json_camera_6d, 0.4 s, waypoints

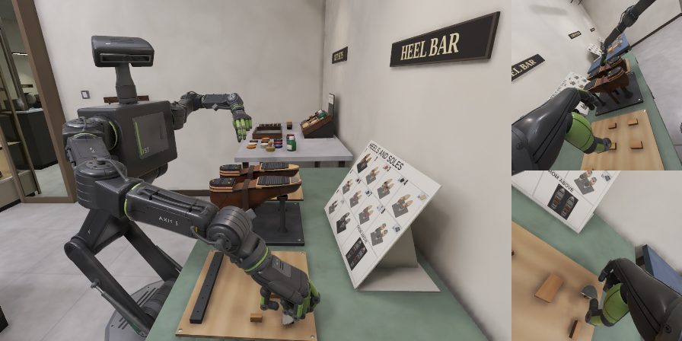R 66 284 547, 4 95 32, 99 1 -13, 23, tips 16 21 106, 16 73 107, 6 43 74, -10 41 66, -21 39 59. L -67 -145 1224, 13 99 -1, -22 4 97, 67, tips 15 -6 124, 24 -88 126, 7 -87 126, -10 -41 66, -22 -39 59. Base. Camera 1285, -4 -95 -32
{"right": {"position": [0.066, 0.284, 0.547], "rotation": [0.129, -0.324, 0.937, 0.991, 0.006, -0.134], "gripper": 0.023, "thumb": [0.016, 0.021, 0.106], "index": [0.016, 0.073, 0.107], "middle": [0.006, 0.043, 0.074], "ring": [-0.010, 0.041, 0.066], "little": [-0.021, 0.039, 0.059]}, "left": {"position": [-0.067, -0.145, 1.224], "rotation": [-0.966, 0.122, -0.226, -0.223, 0.039, 0.974], "gripper": 0.067, "thumb": [0.015, -0.006, 0.124], "index": [0.024, -0.088, 0.126], "middle": [0.007, -0.087, 0.126], "ring": [-0.010, -0.041, 0.066], "little": [-0.022, -0.039, 0.059]}, "base": [0.000, 0.000, 0.000]}

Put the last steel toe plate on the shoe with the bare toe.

{"right": {"position": [0.067, 0.302, 0.555], "rotation": [0.095, -0.327, 0.940, 0.995, -0.011, -0.104], "gripper": 0.023, "thumb": [0.016, 0.021, 0.107], "index": [0.016, 0.073, 0.107], "middle": [0.006, 0.043, 0.074], "ring": [-0.010, 0.041, 0.066], "little": [-0.022, 0.040, 0.059]}, "left": {"position": [-0.067, -0.145, 1.224], "rotation": [-0.966, 0.122, -0.226, -0.223, 0.040, 0.974], "gripper": 0.066, "thumb": [0.015, -0.007, 0.124], "index": [0.024, -0.088, 0.126], "middle": [0.007, -0.088, 0.126], "ring": [-0.010, -0.041, 0.066], "little": [-0.021, -0.040, 0.059]}, "base": [0.000, 0.000, 0.000]}
